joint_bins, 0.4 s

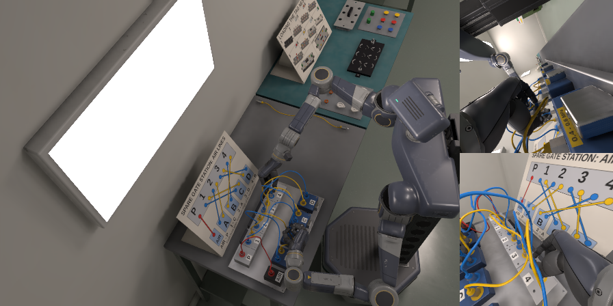R joints 27 89 -99 90 79 -34 65, 524 64 88, -20 54 -82, 96 28 -4, 0, tips 13 37 124, 16 57 126, 7 45 62, -10 43 56, -22 42 51. L joints 79 57 -86 81 -42 89 11, 439 214 85, 58 -77 -26, 78 62 -8, 0, tips 17 -35 106, 19 -55 108, 6 -45 63, -10 -43 56, -22 -42 50. Torso joints 544. Base. Camera 416 885 1633, 16 -53 -83, -98 -14 -11

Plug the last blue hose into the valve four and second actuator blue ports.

127 121 124 124 122 132 127 0 128 128 128 128 128 128 128 128 128 128 128 128 128 128 128 126 125 126 121 125 130 122 0 128 126 128 128 130 128 128 128 128 128 128 128 128 128 128 128 128 128 128
